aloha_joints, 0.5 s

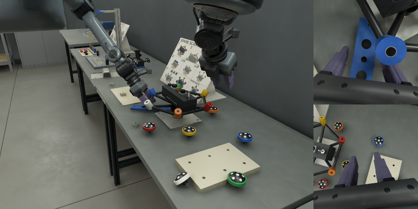R joints 79 56 -95 116 -46 -28 -70, 530 -186 266, 51 26 -82, 45 -89 0, 36. L joints 53 56 -111 98 1 -16 -104, 440 223 35, 47 -40 -79, -57 -82 8, 72. Torso joints 559. Base. Camera 53 -768 531, 35 83 -43, 92 -39 0
[0.927, 0.979, -1.938, 1.711, 0.012, -0.282, -1.824, 0.76, 1.373, 0.979, -1.657, 2.018, -0.809, -0.487, -1.217, 0.38, 0.559, 0.000, 0.000, 0.000]

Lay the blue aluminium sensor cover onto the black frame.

[0.917, 0.957, -1.940, 1.681, 0.024, -0.280, -1.825, 0.34, 1.373, 0.980, -1.656, 2.018, -0.809, -0.486, -1.217, 0.38, 0.559, 0.000, 0.000, 0.000]
